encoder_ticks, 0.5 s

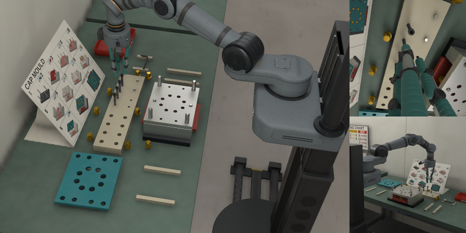R joints -1 24 66 53 -20 73 -13, 671 -192 138, -1 0 -100, -50 -87 1, 27. Torso joints 875. Base. Camera 275 1214 1304, 9 -71 -70, -99 -16 4
2036,2322,2802,2649,1815,2874,1897,27,875,0,0,2048

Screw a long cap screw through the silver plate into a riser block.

2032,2331,2820,2652,1829,2842,1902,27,875,0,0,2048
